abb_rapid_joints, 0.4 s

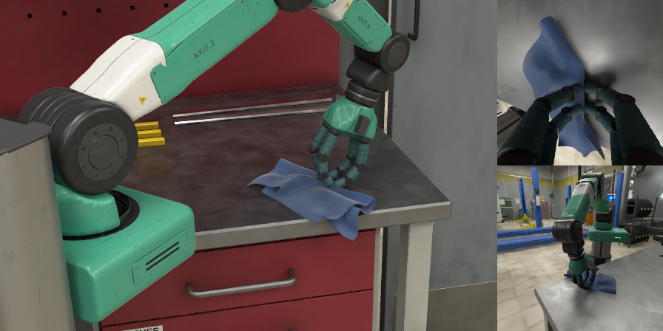R joints 12 62 68 11 71 22, 584 -70 900, -30 25 -92, 70 -59 -40, 0, tips 18 -3 146, 18 12 145, -18 13 145, -18 -2 145. Torso joints 858. Camera -613 -727 1533, 75 52 -41, 56 -83 -3
MoveAbsJ [12.5,62.0,68.2,11.0,71.1,22.1], vmax, fine, tool0;
g_MoveTo 0.0;
Set_thumb [18.3,-2.9,145.8];
Set_index [18.4,12.3,145.1];
Set_middle [-18.4,13.0,145.5];
Set_ring [-18.4,-2.4,144.8];
Set_torso [858.0];

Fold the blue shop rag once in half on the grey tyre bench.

MoveAbsJ [5.5,67.3,55.7,13.2,76.7,29.4], vmax, fine, tool0;
Set_thumb [18.5,19.7,132.0];
Set_index [18.4,-19.5,126.4];
Set_middle [-18.4,-19.3,126.8];
Set_ring [-18.4,27.6,124.0];
